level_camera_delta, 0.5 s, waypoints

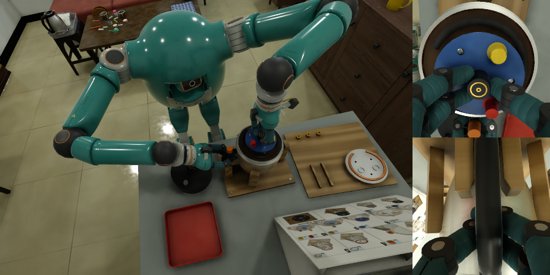R 15 654 323, 83 54 15, -18 0 98, 0, tips 0 13 138, 12 -1 141, -12 -4 141. L 106 553 345, -1 100 1, 23 1 -97, 13, tips 0 15 145, 12 -15 146, -12 -14 147. Base. Camera 784, -9 84 53, 99 11 0

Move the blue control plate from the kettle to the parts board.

R497499497t500518485i500483489m500484490 L499481500500500500487t500489496i500508497m500510496 B500500500
